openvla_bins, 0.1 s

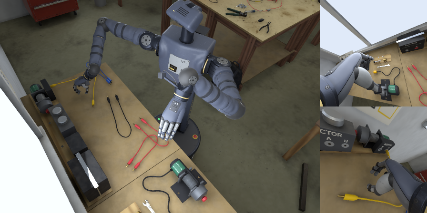R -518 -96 1524, -6 66 75, -100 -9 1, 34, tips 15 22 124, 24 71 126, 6 72 125, -10 40 66, -21 39 59. L 31 76 940, -5 61 79, 49 -68 55, 96, tips 15 12 123, 21 -106 124, 4 -106 125, -13 -107 122, -28 -104 102. Base. Camera 1248, 5 -61 -79

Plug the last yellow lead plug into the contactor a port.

139 135 131 128 124 120 91 128 128 128 128 128 128 128 128 128 128 128 128 128 128 128 128 128 128 128 128 128 255 128 128 128 128 128 128 128 128 128 128 128 128 128 128 128 128 128 128
